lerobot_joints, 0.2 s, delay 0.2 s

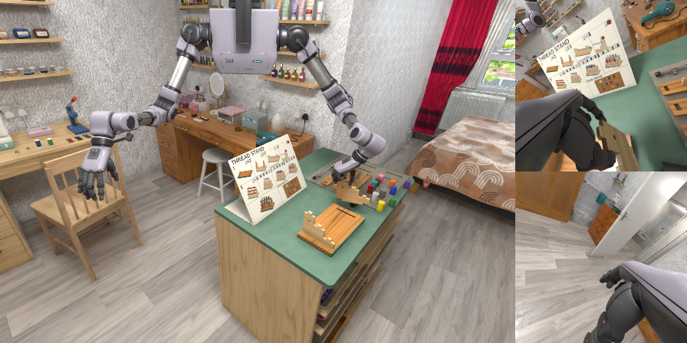R joints 21 22 82 23 -67 -3, 592 -425 1009, 0 0 -100, 100 0 0, 96, tips 15 -12 123, 26 105 124, 5 106 125, -16 106 122, -40 102 103. L joints -3 40 88 69 -95 -104, 317 450 898, -1 11 -99, 24 97 11, 29, tips 14 -15 124, 23 -73 126, 5 -45 63, -12 -43 56, -28 -40 51. Torso joints 783. Base. Camera 1326 117 1510, -87 -4 -49, -5 100 2
{"right_j1.pos": 21.4, "right_j2.pos": 21.7, "right_j3.pos": 81.9, "right_j4.pos": 22.7, "right_j5.pos": -66.9, "right_j6.pos": -3.2, "right_grip.pos": 100, "right_thumb_x.pos": 15.0, "right_thumb_y.pos": -12.0, "right_thumb_z.pos": 123.1, "right_index_x.pos": 25.9, "right_index_y.pos": 105.4, "right_index_z.pos": 124.4, "right_middle_x.pos": 5.0, "right_middle_y.pos": 106.2, "right_middle_z.pos": 125.3, "right_ring_x.pos": -16.1, "right_ring_y.pos": 106.2, "right_ring_z.pos": 121.7, "right_little_x.pos": -39.7, "right_little_y.pos": 102.0, "right_little_z.pos": 103.2, "left_j1.pos": -3.1, "left_j2.pos": 40.0, "left_j3.pos": 88.1, "left_j4.pos": 69.2, "left_j5.pos": -95.2, "left_j6.pos": -104.1, "left_grip.pos": 30, "left_thumb_x.pos": 14.1, "left_thumb_y.pos": -15.1, "left_thumb_z.pos": 124.4, "left_index_x.pos": 22.8, "left_index_y.pos": -72.8, "left_index_z.pos": 125.9, "left_middle_x.pos": 5.0, "left_middle_y.pos": -45.4, "left_middle_z.pos": 62.7, "left_ring_x.pos": -11.8, "left_ring_y.pos": -43.0, "left_ring_z.pos": 56.2, "left_little_x.pos": -27.7, "left_little_y.pos": -39.8, "left_little_z.pos": 51.2, "t1.pos": 783.4, "forward.pos": 0.0, "left.pos": 0.0, "turn_left.pos": 0.0}

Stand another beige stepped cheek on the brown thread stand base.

{"right_j1.pos": 21.4, "right_j2.pos": 21.7, "right_j3.pos": 81.9, "right_j4.pos": 22.7, "right_j5.pos": -67.0, "right_j6.pos": -3.2, "right_grip.pos": 100, "right_thumb_x.pos": 15.0, "right_thumb_y.pos": -11.9, "right_thumb_z.pos": 123.1, "right_index_x.pos": 25.9, "right_index_y.pos": 105.4, "right_index_z.pos": 124.4, "right_middle_x.pos": 5.0, "right_middle_y.pos": 106.2, "right_middle_z.pos": 125.3, "right_ring_x.pos": -16.1, "right_ring_y.pos": 106.2, "right_ring_z.pos": 121.8, "right_little_x.pos": -39.7, "right_little_y.pos": 102.0, "right_little_z.pos": 103.2, "left_j1.pos": 1.7, "left_j2.pos": 37.2, "left_j3.pos": 83.3, "left_j4.pos": 68.7, "left_j5.pos": -103.0, "left_j6.pos": -121.6, "left_grip.pos": 14, "left_thumb_x.pos": 15.6, "left_thumb_y.pos": -25.7, "left_thumb_z.pos": 123.4, "left_index_x.pos": 21.8, "left_index_y.pos": -62.3, "left_index_z.pos": 123.8, "left_middle_x.pos": 5.0, "left_middle_y.pos": -45.3, "left_middle_z.pos": 63.4, "left_ring_x.pos": -11.6, "left_ring_y.pos": -42.6, "left_ring_z.pos": 56.5, "left_little_x.pos": -27.7, "left_little_y.pos": -39.8, "left_little_z.pos": 51.2, "t1.pos": 783.5, "forward.pos": 0.0, "left.pos": 0.0, "turn_left.pos": 0.0}
